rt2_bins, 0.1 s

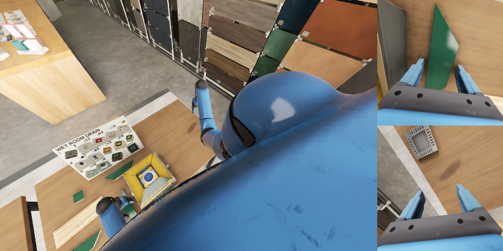R 487 -501 220, 0 0 -100, 28 96 0, 74. L 343 242 18, 0 0 -100, -2 100 0, 72. Base. Camera 83 -46 942, 41 -36 -84, -66 -75 0

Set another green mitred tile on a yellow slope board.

0 128 128 128 128 128 128 55 128 127 128 129 129 128 168 128 128 128
